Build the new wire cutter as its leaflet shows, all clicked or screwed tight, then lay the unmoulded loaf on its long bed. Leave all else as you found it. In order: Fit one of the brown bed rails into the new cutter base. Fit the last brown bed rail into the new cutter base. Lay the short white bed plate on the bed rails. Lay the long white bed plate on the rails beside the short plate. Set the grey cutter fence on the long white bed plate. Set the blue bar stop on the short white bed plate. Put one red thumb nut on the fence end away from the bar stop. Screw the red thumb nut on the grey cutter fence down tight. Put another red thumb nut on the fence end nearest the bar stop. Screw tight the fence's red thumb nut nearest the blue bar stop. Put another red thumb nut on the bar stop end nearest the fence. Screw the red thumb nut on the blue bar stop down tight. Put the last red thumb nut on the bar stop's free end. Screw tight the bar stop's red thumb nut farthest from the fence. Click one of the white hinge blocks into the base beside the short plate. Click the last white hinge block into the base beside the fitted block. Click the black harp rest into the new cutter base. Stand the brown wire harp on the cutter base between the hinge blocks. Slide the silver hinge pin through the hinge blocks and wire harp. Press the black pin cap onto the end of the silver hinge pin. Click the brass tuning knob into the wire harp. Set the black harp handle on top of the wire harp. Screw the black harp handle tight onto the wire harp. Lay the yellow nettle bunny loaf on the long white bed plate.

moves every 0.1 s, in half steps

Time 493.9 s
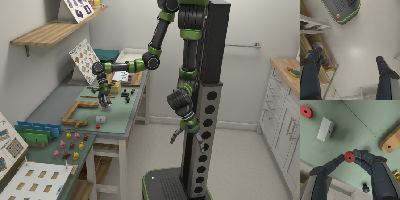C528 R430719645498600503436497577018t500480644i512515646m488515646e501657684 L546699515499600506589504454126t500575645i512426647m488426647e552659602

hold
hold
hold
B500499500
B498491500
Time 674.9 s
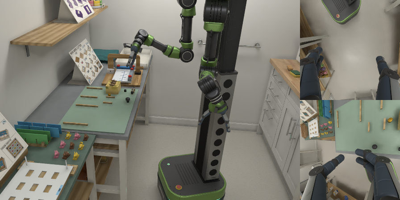C528 R465666687468581451500551586027t500478645i512521646m488522646e564660735 L586699560499600506591504459126t500575645i512426647m488426647e587659647

hold
R488516510503506504500
R474536516507512508500
R458562528513520514500
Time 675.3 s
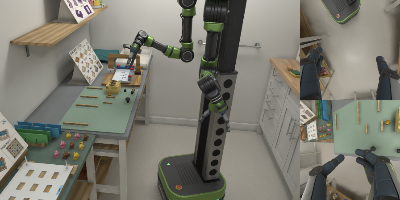C528 R463670689464582455502549587027t500478645i512521646m488522646e564660735 L586699560499600506591504459126t500575645i512426647m488426647e587659647

R450580540518524518500
R449592550523526521500
R452596558526526523500
R458596564531524523500
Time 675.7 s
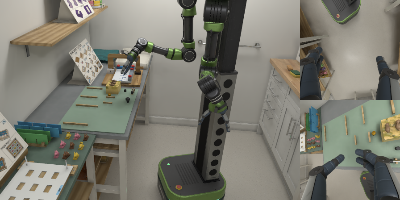C528 R453685697449581472510538592027t500478645i512521646m488522646e568660736 L586699560499600506591504459126t500575645i512426647m488426647e587659647

R467596568535522523500
R475592570538518522500
R484586570538516522500
R491582570539514520500
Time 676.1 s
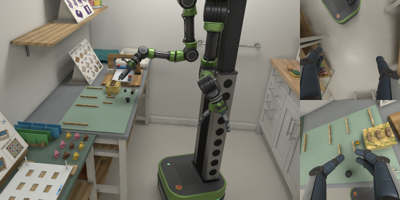C528 R449700709438578495517520597027t500478645i512521646m488522646e572659736 L586699560499600506591504459126t500575645i512426647m488426647e587659647

R496576568542512519500
R502570566542508519500
R507566565543506518500
R512560563543504518500
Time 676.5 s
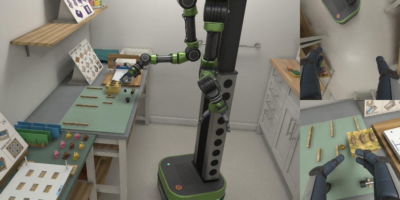C528 R449712721430570516520498598027t500478645i512521646m488522646e576659736 L586699560499600506591504459126t500575645i512426647m488426647e587659647

R516556560543502518500
R520552558544500516500
R524546553542500515500
R523538546538498513500
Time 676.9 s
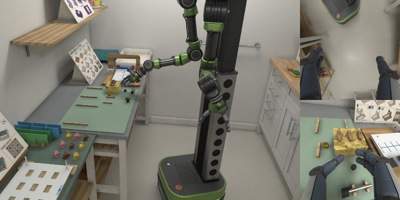C528 R452721731424557532522476595027t500478645i512521646m488522646e579658737 L586699560499600506591504459126t500575645i512426647m488426647e587659647

R522530536533498510500
R515518523521498507500
hold
hold
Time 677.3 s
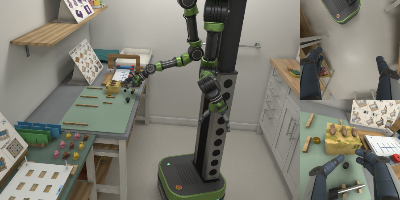C528 R454723735422550537522465591027t500478645i512521646m488522646e581657737 L586699560499600506591504459126t500575645i512426647m488426647e587659647

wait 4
R500500500
hold
hold
R503520499
R505536496
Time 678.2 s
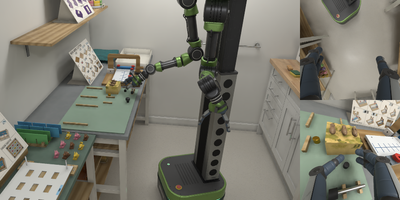C528 R454725735422550537522465591027t500478645i512521646m488522646e581657737 L586699560499600506591504459126t500575645i512426647m488426647e587659647

R506548497
R504544497
R502538501
R502528501
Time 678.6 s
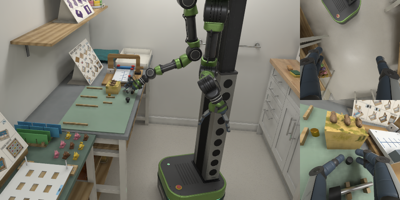C528 R454732734422550538522465591027t500478645i512521646m488522646e578658737 L586699560499600506591504459126t500575645i512426647m488426647e587659647

hold
hold
R502502501
Rt500503500i500497500m500496500
Rt500509500i500496500m500495500
